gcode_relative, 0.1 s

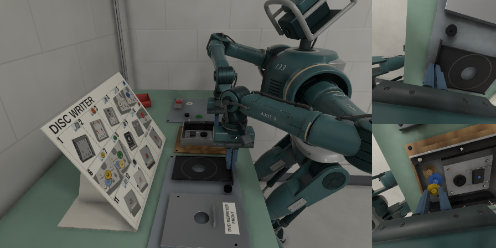R 324 126 34, 0 0 -100, 100 1 0, 22. L 305 339 27, -1 0 -100, 100 1 -1, 3. Base. Camera 385 914 448, 8 -89 -45, -100 -9 -1

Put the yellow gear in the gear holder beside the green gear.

T1 G91 G1 X-0.4 Y-0.1 Z-3.6
T2 G91 G1 X0.0 Y0.0 Z0.0 A0.0 B0.0 C0.0 S0.3
